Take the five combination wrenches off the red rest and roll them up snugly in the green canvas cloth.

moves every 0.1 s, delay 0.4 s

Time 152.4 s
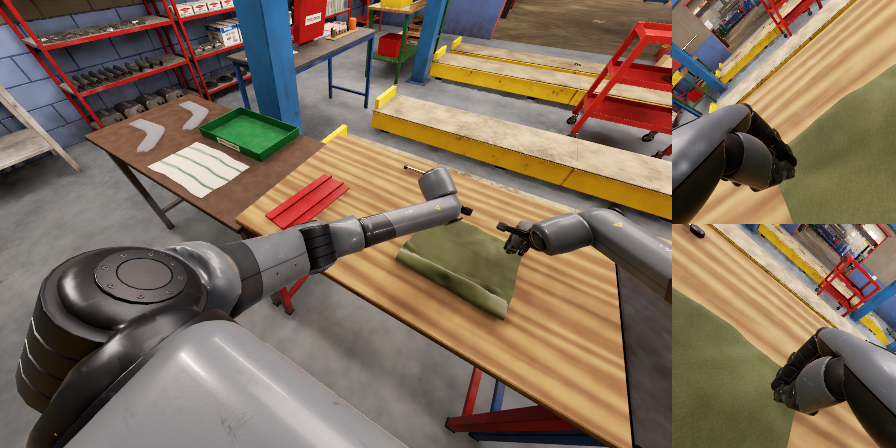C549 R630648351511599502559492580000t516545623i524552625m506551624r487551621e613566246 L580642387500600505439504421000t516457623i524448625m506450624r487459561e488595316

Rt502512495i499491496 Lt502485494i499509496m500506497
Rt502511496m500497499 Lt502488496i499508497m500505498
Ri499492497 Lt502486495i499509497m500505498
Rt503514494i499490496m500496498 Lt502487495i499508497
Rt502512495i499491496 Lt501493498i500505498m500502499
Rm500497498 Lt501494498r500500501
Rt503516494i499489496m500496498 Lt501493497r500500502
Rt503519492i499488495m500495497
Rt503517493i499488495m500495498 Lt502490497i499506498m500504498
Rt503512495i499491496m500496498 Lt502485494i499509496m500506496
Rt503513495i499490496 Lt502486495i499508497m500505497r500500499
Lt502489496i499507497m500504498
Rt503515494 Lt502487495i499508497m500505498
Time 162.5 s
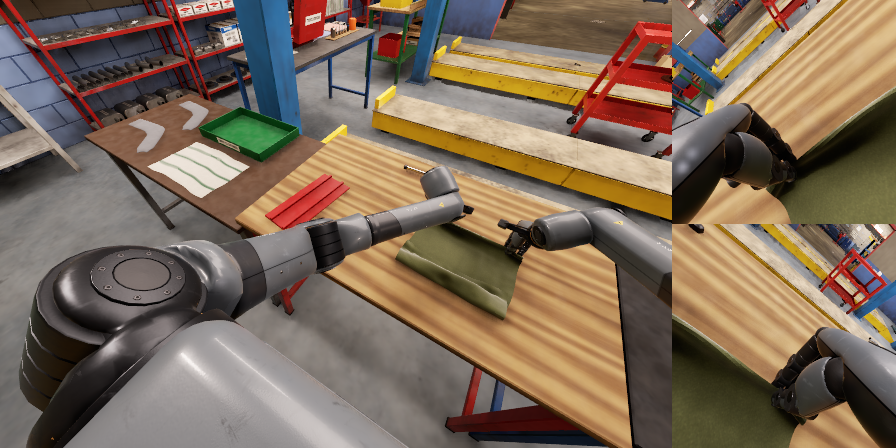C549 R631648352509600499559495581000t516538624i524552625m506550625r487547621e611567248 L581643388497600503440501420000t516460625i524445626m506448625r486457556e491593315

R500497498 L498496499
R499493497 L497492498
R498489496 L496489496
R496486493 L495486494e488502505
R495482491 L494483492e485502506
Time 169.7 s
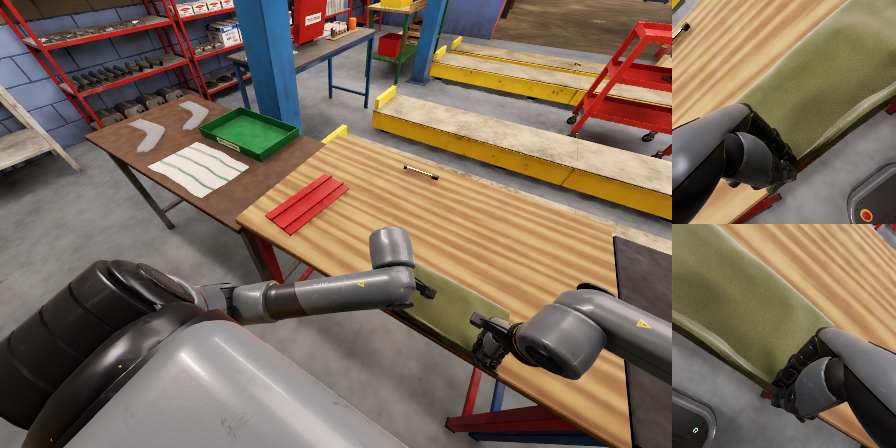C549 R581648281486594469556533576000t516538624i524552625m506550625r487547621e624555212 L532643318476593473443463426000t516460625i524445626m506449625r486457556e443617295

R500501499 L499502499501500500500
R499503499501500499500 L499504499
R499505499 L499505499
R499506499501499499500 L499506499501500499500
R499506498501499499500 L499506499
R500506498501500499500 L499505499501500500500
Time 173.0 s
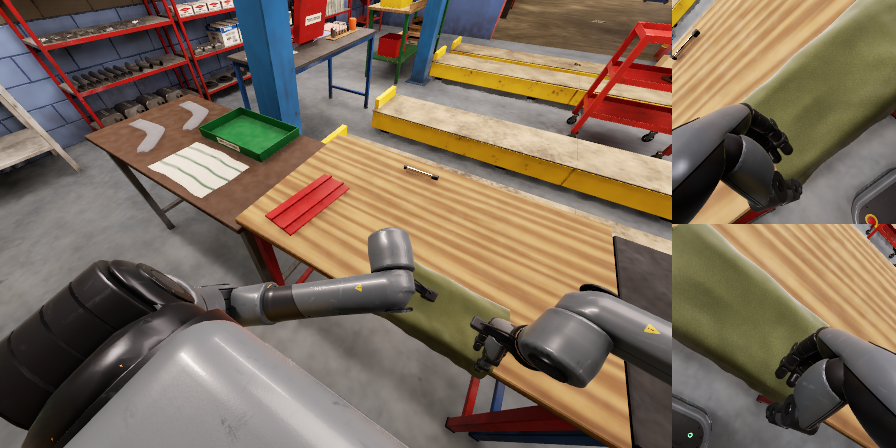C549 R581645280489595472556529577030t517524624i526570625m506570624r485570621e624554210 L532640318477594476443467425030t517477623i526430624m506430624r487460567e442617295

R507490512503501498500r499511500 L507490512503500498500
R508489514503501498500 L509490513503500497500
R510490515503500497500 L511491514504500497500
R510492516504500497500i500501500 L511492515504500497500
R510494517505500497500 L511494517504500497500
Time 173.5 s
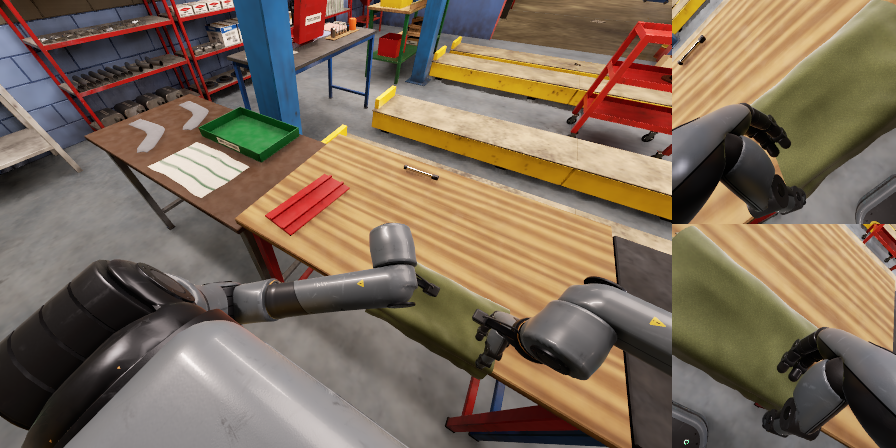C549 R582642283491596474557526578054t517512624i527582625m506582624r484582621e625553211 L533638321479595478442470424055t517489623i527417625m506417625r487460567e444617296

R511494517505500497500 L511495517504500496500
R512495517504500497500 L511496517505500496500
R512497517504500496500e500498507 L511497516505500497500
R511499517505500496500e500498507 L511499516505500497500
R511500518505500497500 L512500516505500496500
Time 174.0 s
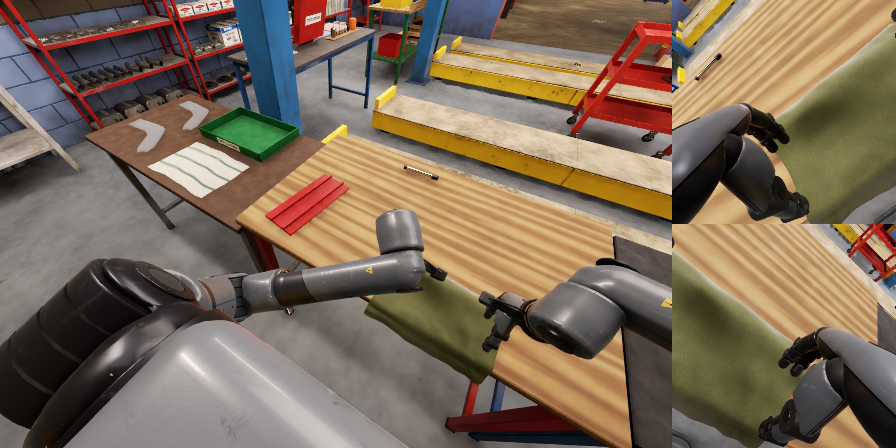C549 R588638292496598481558518579066t517506624i527588625m506588624r484588621e624551213 L539633329484597484441478422065t517494623i527412625m506412624r487460567e448615300

R511503517505500497500 L512501516505500496500
R511506516505500496500 L511504515504500496500
R509510512504500497500 L508508512504500497500
R506512507503500498500 L505511508503500498500
R503510503502500498500 L503511504502500498500
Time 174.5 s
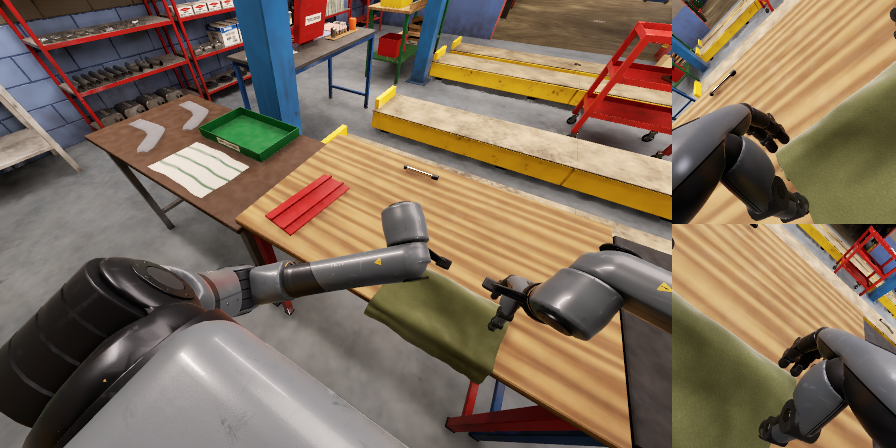C549 R594636302502599489559508580066t517506624i527588625m506588624r484588621e624551216 L546631338490599493440489421066t517494623i527412625m506412624r487460567e450614303

R501507501502500499500 L501508502
L500505500501500499500
R500501500
L500500500
hold
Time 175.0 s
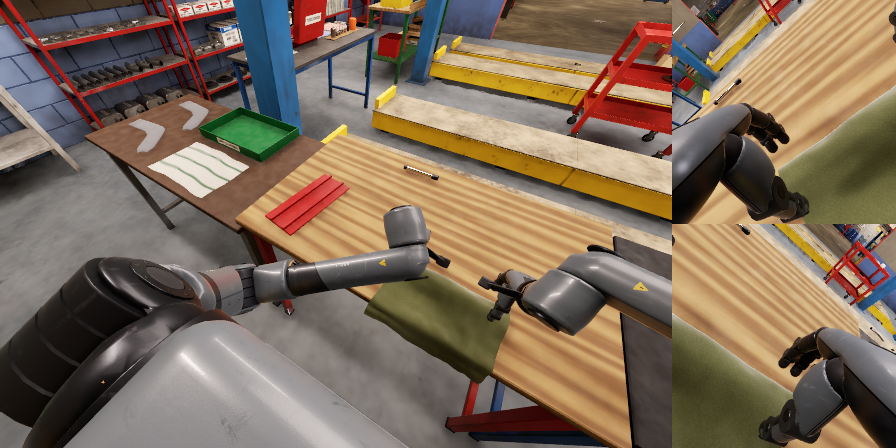C549 R599641308507600495559500581066t517506624i527588625m506588624r484588621e624555219 L550636344495600499439496421066t517494623i527412625m506412624r487460567e451614303

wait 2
R500500500 L500500500
R500502500 L500502500
R500504500500500499500 L500504500
R500505500 L500505500501500500500
R500505501501500499500 L500505500
R501505501 L499505500
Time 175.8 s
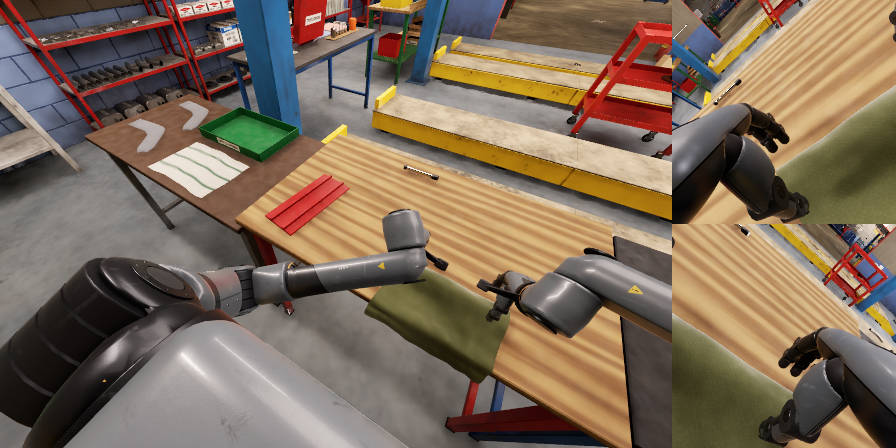C549 R599642308507600497559499581066t517506624i527588625m506588624r484588621e624555219 L550637344496600500439498421066t517494623i527412625m506412624r487460567e450614303

R501505500 L499505501501500499500
R500506499501500500500 L499505501
R500506500 L499505501e497499501
R500505500501500499500 L499505500e497499501
R500505500 L500505500501500499500e497500499
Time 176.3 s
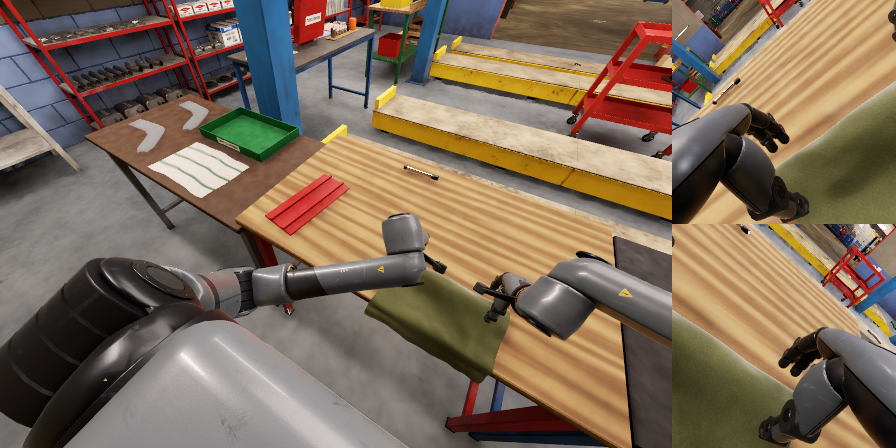C549 R599644309508600497559497581066t517506624i527588625m506588624r484588621e623557220 L550639344496600501439498421066t517494623i527412625m506412624r487460567e450614302

R500506500 L499506500
R501505500501500500500 L499506500
R500505499 L500505500
R500505499501500499500 L500505500501500499500
R501505500 L499506500
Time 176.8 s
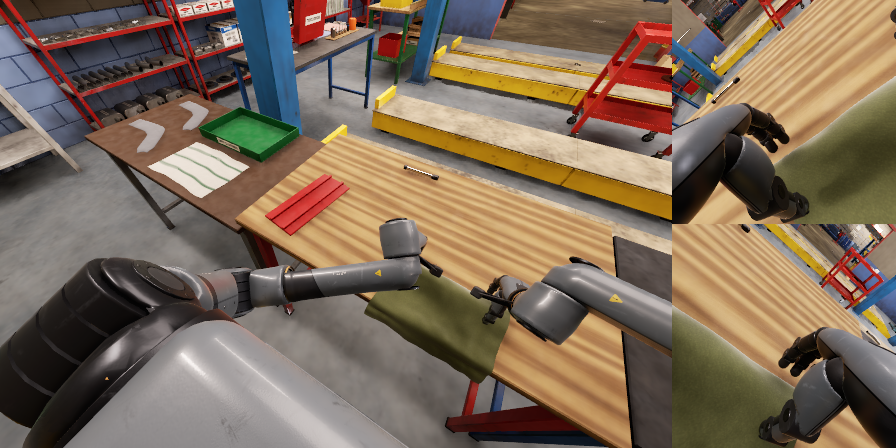C549 R599647309509600499559496580066t517506624i527588625m506588624r484588621e623559220 L550642344497600502439500421066t517494623i527412625m506412624r487460567e448614302

R500506500 L499506501501500500500
R500506500501500499500 L499505501501500500500
R501505500 L500504500
R501503500 L500503500
hold
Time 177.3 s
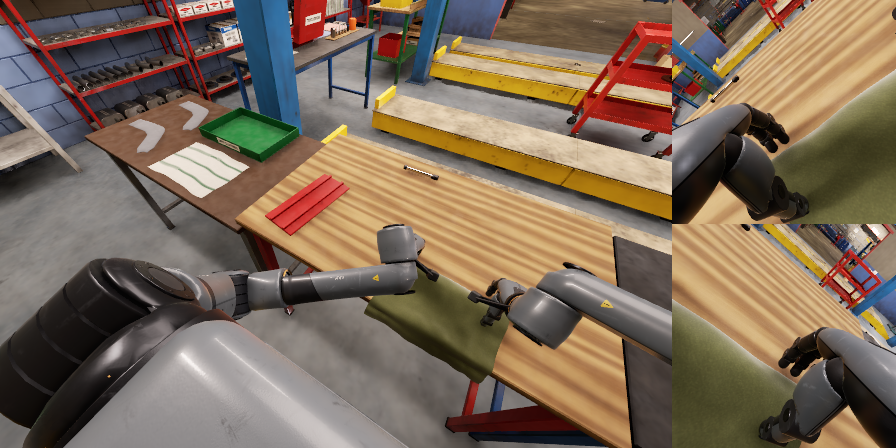C549 R600650309510600500559494580066t517506624i527588625m506588624r484588621e623560220 L549645344498600504439502421066t517494623i527412625m506412624r487460567e447615301

hold
hold
hold
hold
R500501500 L500500500
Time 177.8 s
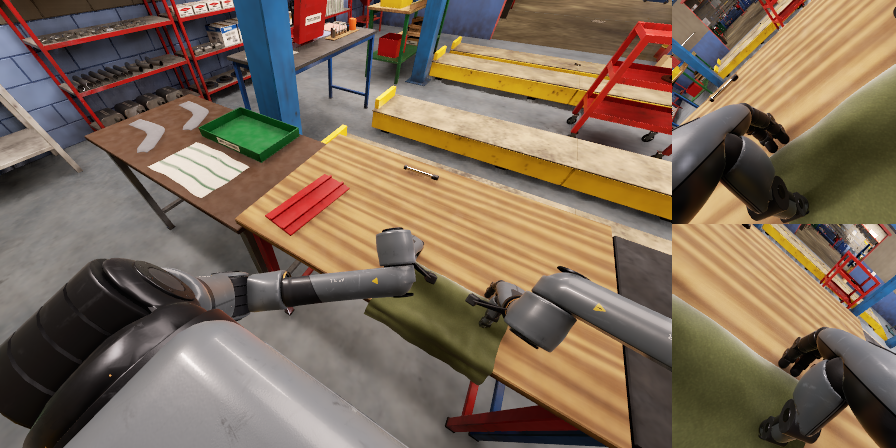C549 R600652309511599501559493580066t517506624i527588625m506588624r484588621e623562220 L549647345498600504439503421066t517494623i527412625m506412624r487460567e447615300

L500501500
R500502500 L500502500
R500502500 L500502500
L500502500
R500502499 L500502500
L500502500
R500502500 L500503500
hold
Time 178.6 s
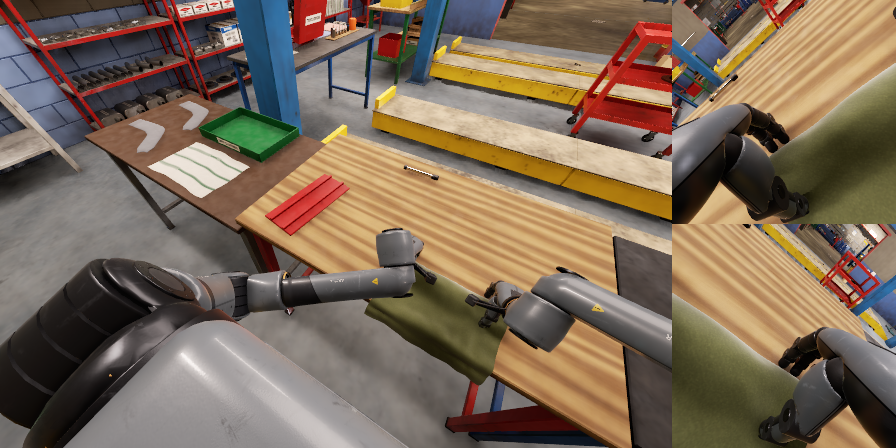C549 R600653309511599501559493580066t517506624i527588625m506588624r484588621e623562221 L549648345498600504439503421066t517494623i527412625m506412624r487460567e447615300

Rt500499500
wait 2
Rt500503500i500497500m500497500r500497500 Lt500495500i500504500m500503500
Rt500505500i500495500m500495500r500495500 L499502500t500493500i499505500m500505500
Rm500495500r500495500 Li499505500m500505500
Rt500505500i500495500m500495500r500495500 Lt501494500i500505500m500505500
Rt500505500i500495500m500495500r500495500 Lt501495500i500505500m500505500
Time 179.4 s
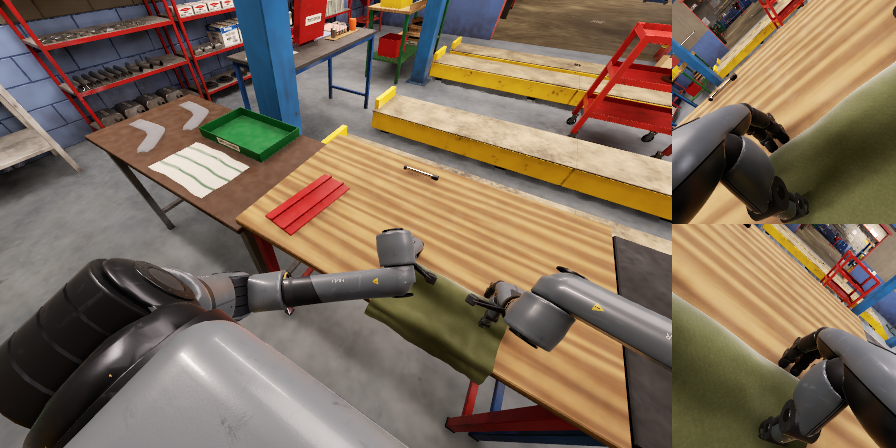C549 R600653309510599501559493580066t517506624i527588625m506588624r484588621e623562221 L549648345498600504439502421065t516494623i527412625m506412624r487460567e447615301

Ri500495500m500495500r500495500 Lt500495500i500505500m500505500
Rt501505500i500495500m500495500r500495500 Lt500495500i500505500m500505500
Rt501505500i500495500m500495500r500495500 Lt500495500i500505500m500505500
Rt501505500i500495500m500495500r500495500 Lt500495500i500505500m500505500
Rt500506500i499495500m500495500r500495500 Li500505500m500505500
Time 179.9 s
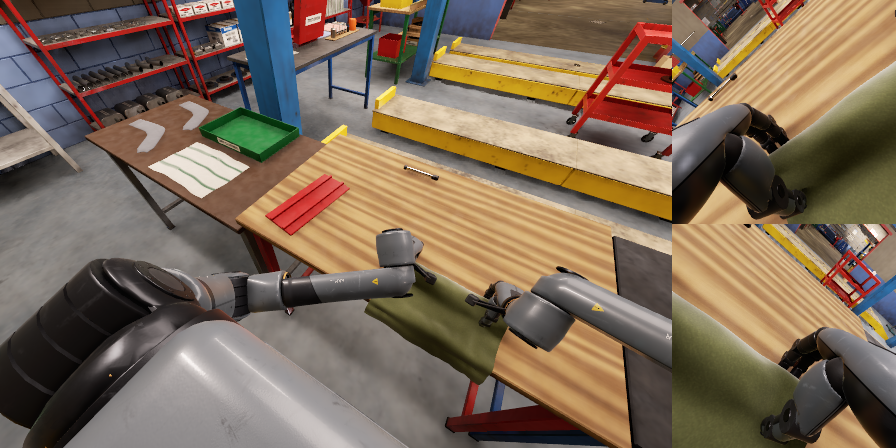C549 R600653309510599501559493580055t516509623i527580625m506580624r484580621e623562221 L549648345498600504439502421052t517489623i527420625m506420625r487460567e447615301

Ri499495500m500495500r500495500 Lt501495500i500505500m500505500
Rt500506500i499494500m500495500r500495500 Lt501495500i500505500m500505500
R501501500t500506500i499494500m500495500r500495500 L500502501t500495500i500505500m500505500
Rt501506500i499494500m500495500r500495500 Lt500495500i500505500m500505500
R501502501t500506500i499494500m500495500r500495500 Lt500495500i499505500m500505500
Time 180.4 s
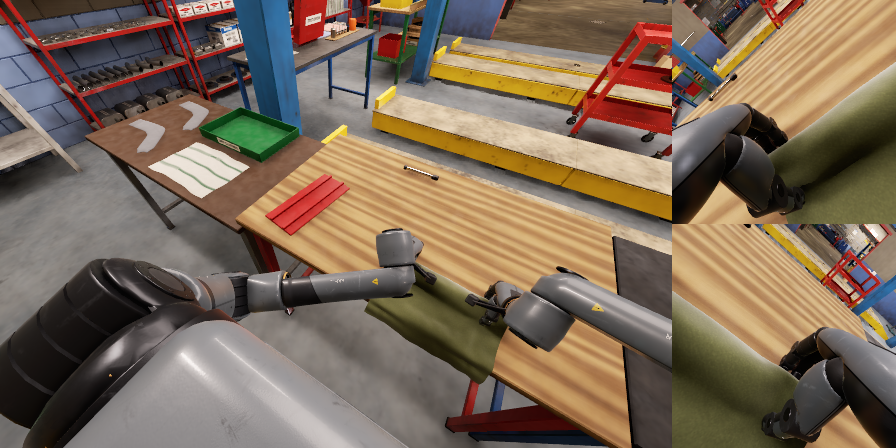C549 R600653309510599501559493580044t516512623i526573625m506573624r485572621e623562221 L549648345498600504439502421041t516485623i526428625m506428625r487460567e447615301

Rt500506500i499493499m500495500r500495500 Lt500495500i499506500m500505500
R500502500t500506500i499493499m500495500r500495500 Lt500494500i499506500m500505500
Rt500507500i499494500m500495500r500495500 Lt500494500i499506500m500506500
Rt501507500i500495500m500495500r500495500 Lt500494500i499507500m500506500
Rt501508500i499494500m500495500r500495500 Lt500494500i499507500m500506500
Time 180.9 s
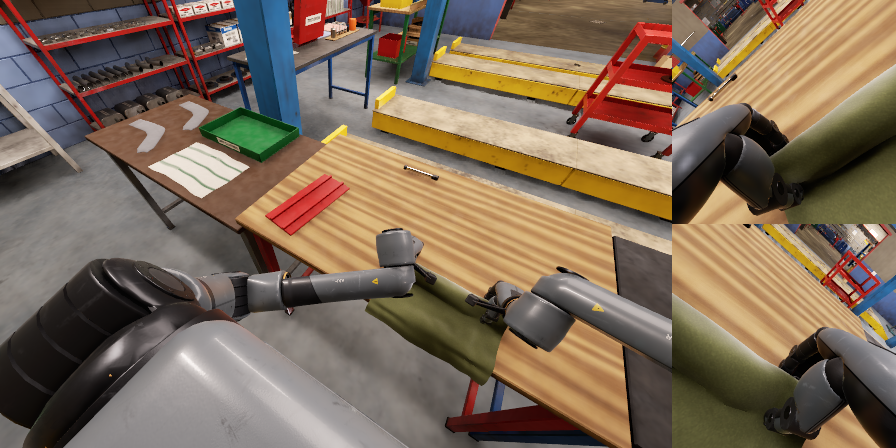C549 R600653309510599501559493580031t516517624i525564625m506565624r486564621e623562221 L549648345498600504439502421030t516481623i525434625m506435625r487460567e447615301

Rt501508500i499493500m500495500r500495500 Lt500493500i499508499m500506499
R501502501t500508500i499493500m500495500r500495500 Lt500493500i499509499m500506500
Rt500509499i499491498m500495500r500495500 Lt500493500i499508499m500506500
R501502500t500509499m500494500r500495500 Lt500497499i499507498m500506499
Rt500504499m500494499r500495500 Lt501493498m500504498
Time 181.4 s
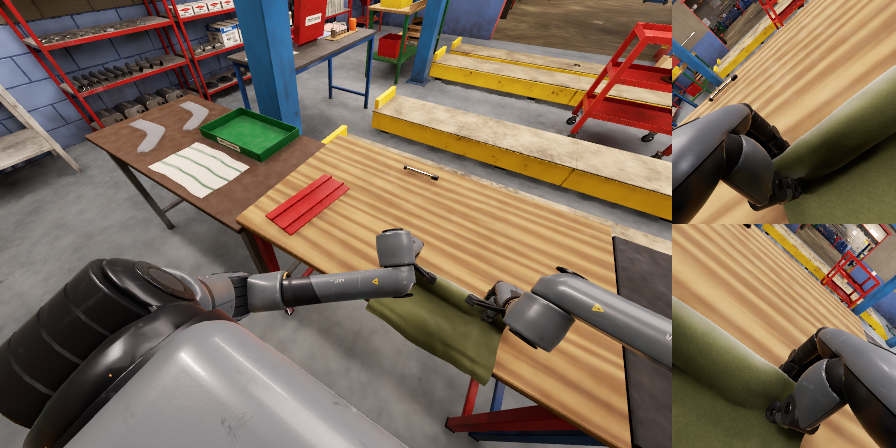C549 R600653309510599501559493580016t517524624i524557626m506557625r487557621e623562221 L549648345499600504439502421016t516476624i524443626m506444625r487460567e447615301

Rt500506499m500499499 Lt501487497i500505498m500505497r500499498
Rt500511498i499494498m500499499 L499502501t501483497i500505498m500506497r500500497
Rt501515496i499492497m500498498 Lr500500497
Lr500500497
L499503501i500506498m500505497r500500497
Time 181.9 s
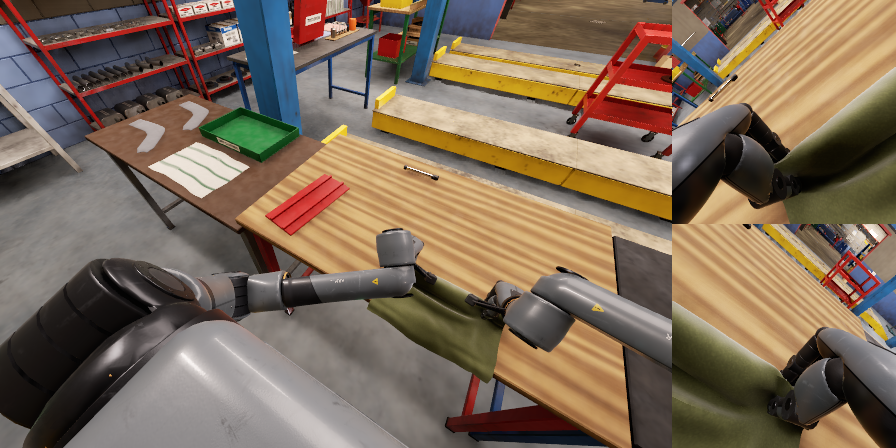C549 R600653309510599501559493580005t517529624i524551625m506550625r487549621e623562221 L549648345499600504439503421006t517473624i524452624m506449625r487460566e447615300

Ri499491497 Lm500506497r500500497
Lr500500497
Lt501486496
Lr500499498
Lr500499498
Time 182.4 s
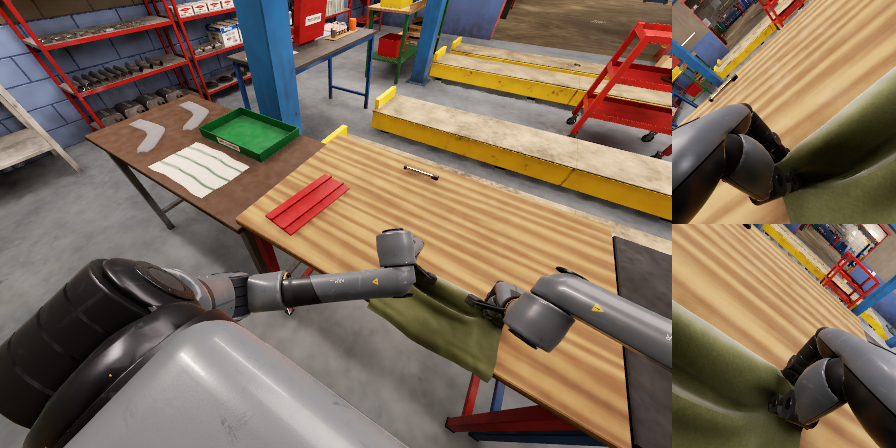C549 R600653309510599501559493580003t517531624i524551625m506551624r487548621e623562221 L549648345499600504439503421003t517471624i524452624m506451624r487460561e447615300

Rt501517495i499490496m500495498 Lt501482495i499509497m500507497r500499499
Rt502527490i499485493m500493496 Lt502472490i499513494m500512493r500499500
Rt504534486i498481491m500491495 Lt503466486i499517492m500515491r500499500
Rm500491495 Lr500499499
hold
Ri498480490m500490495 Lt504467486
R502501500t504533486
